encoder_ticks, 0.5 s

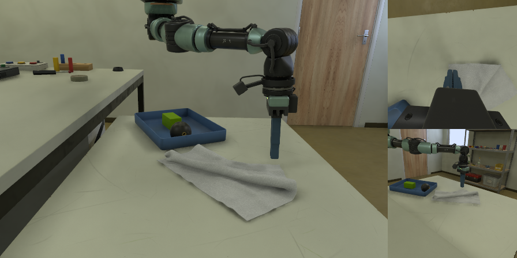R joints -9 84 -84 41 83 -87 -30, 569 304 759, 1 6 -100, 98 -18 0, 1. Torso joints 412. Camera 1189 103 1019, -95 2 -32, 1 100 2
1942,3009,1095,2514,2998,1062,1710,1,412

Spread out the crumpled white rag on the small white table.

1949,3000,1086,2544,2982,1073,1710,22,412
